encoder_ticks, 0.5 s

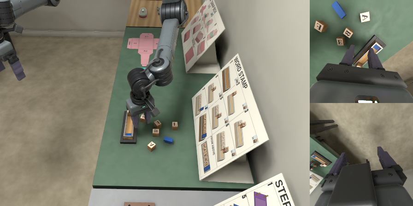R joints 20 -6 -16 85 0 -105 17, 525 -100 1021, 0 0 -100, 0 -100 0, 94. L joints -1 13 12 79 -58 -74 -82, 384 353 839, 0 0 -100, 80 -60 0, 42. Torso joints 786. Base. Camera 897 660 1552, -63 -30 -71, -45 89 1
2277,1981,1869,3011,2049,848,2238,94,2038,2200,2187,2952,1386,1204,1111,42,786,0,0,2048

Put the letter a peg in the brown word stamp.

2277,1981,1869,3010,2049,848,2238,94,2132,2241,2207,2780,1522,1253,1159,42,786,0,0,2048
